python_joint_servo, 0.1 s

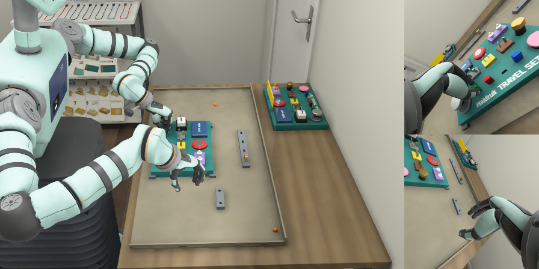R joints 38 82 -22 119 99 -71 33, 483 -288 948, 0 0 -100, 85 52 0, 39, tips 12 14 105, 18 65 106, 4 65 105. L joints 67 43 -72 135 73 -131 146, 404 75 856, 6 0 -100, -100 -5 -6, 0, tips 13 -30 104, 14 -46 106, 6 -38 53. Torso joints 205. Base. Camera 513 -1069 1670, 1 81 -59, 100 -2 -1
right.servo_j([0.671, 1.437, -0.384, 2.082, 1.728, -1.242, 0.583])
right.gripper.move(0.039)
right.move_thumb(0.012, 0.014, 0.105)
right.move_index(0.018, 0.065, 0.106)
right.move_middle(0.004, 0.065, 0.105)
left.servo_j([1.163, 0.749, -1.251, 2.354, 1.282, -2.281, 2.552])
left.gripper.move(0.000)
left.move_thumb(0.013, -0.030, 0.104)
left.move_index(0.014, -0.046, 0.106)
left.move_middle(0.006, -0.038, 0.053)
torso.move(0.205)
base.move(0.000, 0.000, 0.000)

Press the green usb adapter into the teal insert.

right.move_middle(0.004, 0.064, 0.105)
left.servo_j([1.162, 0.749, -1.251, 2.353, 1.281, -2.278, 2.549])
left.move_thumb(0.016, -0.044, 0.099)
left.move_index(0.016, -0.033, 0.100)
